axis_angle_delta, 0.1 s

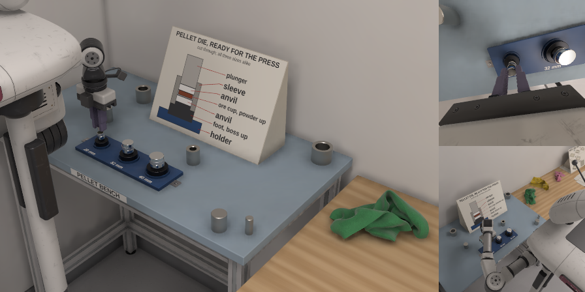R 552 162 81, 0 1 -100, 0 -100 -1, 18. Base. Camera -449 -1058 992, 66 52 -54, 62 -79 0

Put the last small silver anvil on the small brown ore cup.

position: 0.0 0.0 -0.2; gripper: 1.0
base: 0.0 0.0 0.0
